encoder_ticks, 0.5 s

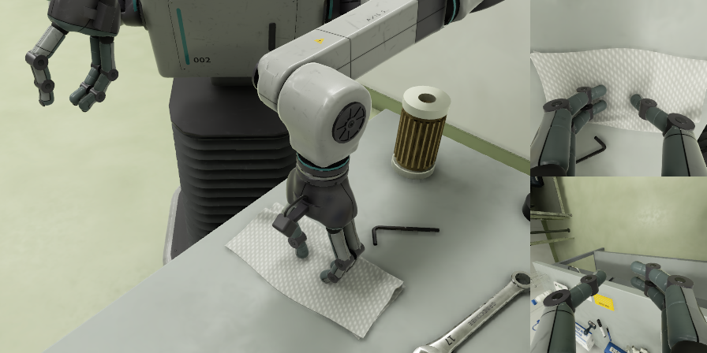R joints 161 40 -108 99 -81 104 95, 576 -210 1082, 35 -35 -87, -61 62 -50, 32, tips 0 -25 146, 12 24 147, -12 24 146. L joints 141 21 -114 82 119 -83 100, 722 117 917, 2 1 -100, -68 -73 -2, 31, tips 0 24 145, 12 -24 146, -12 -24 147. Torso joints 91. Camera 1218 41 1493, -75 1 -66, 2 100 0
3883,2500,815,3174,1131,3234,3131,32,0,-25,146,12,24,147,-12,24,146,3655,2289,747,2980,3398,1104,3184,31,0,24,145,12,-24,146,-12,-24,147,91

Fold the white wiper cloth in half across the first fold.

3884,2500,816,3174,1131,3235,3131,32,0,-26,145,12,24,147,-12,24,146,3656,2289,745,2983,3396,1105,3186,13,0,15,143,12,-16,145,-12,-16,145,91
